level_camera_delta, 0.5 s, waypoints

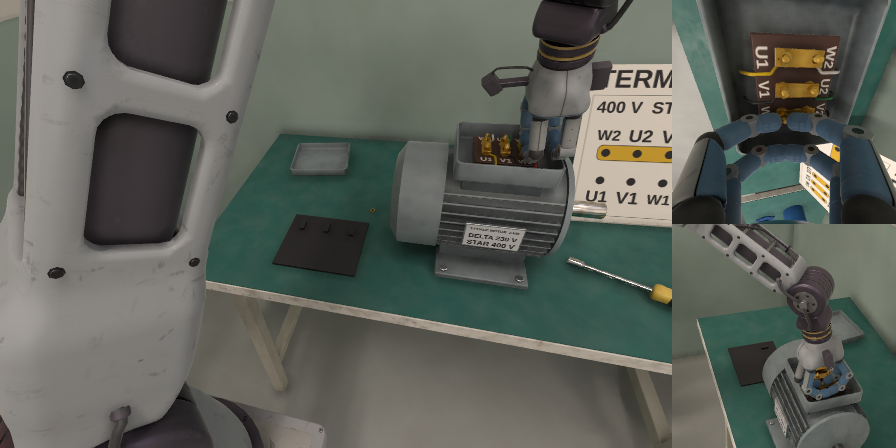R 291 308 472, 18 97 16, 21 -19 96, 4, tips 19 -10 130, 18 11 131, -18 6 129, -18 -4 129. Base. Camera 535, -5 68 73, 100 7 0

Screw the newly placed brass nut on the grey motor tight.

R498501495500530500496t500514491i500477483m500482488r500518487 B500500500
